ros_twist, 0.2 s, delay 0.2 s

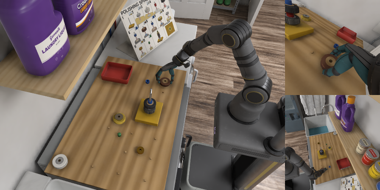R 453 -125 27, -5 39 -92, 99 10 -1, 51, tips 12 7 105, 20 71 105, 6 71 104. Base. Camera 400 723 902, 13 -63 -76, -97 -23 3

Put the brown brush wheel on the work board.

twist: {linear: {x: -0.001, y: 0.007, z: 0.100}, angular: {x: 0.00, y: -0.02, z: 0.02}}
gripper: {position: 0.057}
thumb: {thumb_x: 0.000, thumb_y: -0.012, thumb_z: 0.000}
index: {index_x: -0.001, index_y: 0.007, index_z: 0.000}
middle: {middle_x: 0.000, middle_y: 0.006, middle_z: 0.002}
cmd_vel: {linear: {x: 0.000, y: 0.000}, angular: {z: 0.00}}
